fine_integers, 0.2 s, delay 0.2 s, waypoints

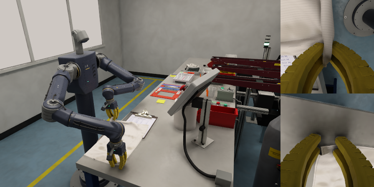R 571 -570 866, 0 0 -100, -100 6 0, 27. L 335 -111 877, 14 -2 -99, -98 13 -14, 1. Camera 974 -1339 1661, -29 88 -38, 95 31 -3
57149,-56978,86578,-21527,22876,41,2717,33548,-11093,87687,-20038,22890,-1642,79

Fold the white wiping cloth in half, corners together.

57137,-56963,86352,-21552,22852,-1,0,33549,-11092,87680,-20040,22892,-1635,96
